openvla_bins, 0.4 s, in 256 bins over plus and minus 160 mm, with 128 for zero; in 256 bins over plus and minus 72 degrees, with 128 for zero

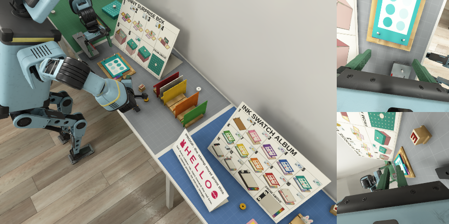R -203 -167 1370, -7 -62 78, 2 78 62, 18. L -383 -359 1533, 15 69 71, -79 52 -33, 110. Base. Camera 1168, 0 -54 -84

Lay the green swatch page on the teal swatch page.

162 165 95 138 143 141 42 128 128 128 128 128 128 255 128 128 128
